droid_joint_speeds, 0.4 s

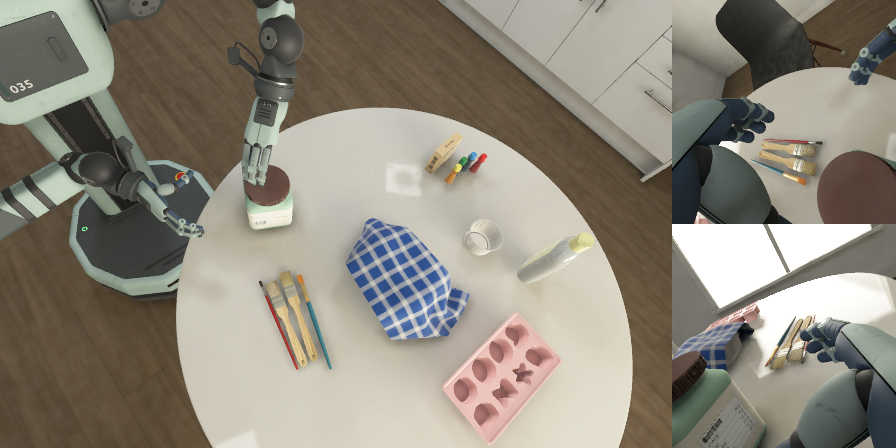R joints 29 17 84 118 -67 38 -95, 394 111 102, 37 90 -21, 92 -38 1, 81, tips 12 -28 92, 17 107 92, 3 107 94, -10 107 91. L joints 166 33 -3 119 -4 -26 -68, 447 234 230, 1 1 -100, -60 80 0, 81, tips 13 22 96, 18 -101 97, 4 -102 98, -10 -102 95. Torso joints 661. Camera 816 17 833, -26 36 -90, 63 77 12

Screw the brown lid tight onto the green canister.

[0.00, 0.04, -0.01, 0.07, -0.03, 0.01, -0.05, 0.00, 0.000, 0.000, 0.000, 0.000, 0.000, 0.000, 0.000, 0.000, 0.000, 0.000, 0.000, 0.000, 0.00, 0.00, 0.00, 0.00, 0.00, 0.00, 0.00, 0.00, 0.000, 0.000, 0.000, 0.000, 0.000, 0.000, 0.000, 0.000, 0.000, 0.000, 0.000, 0.000, 0.000]
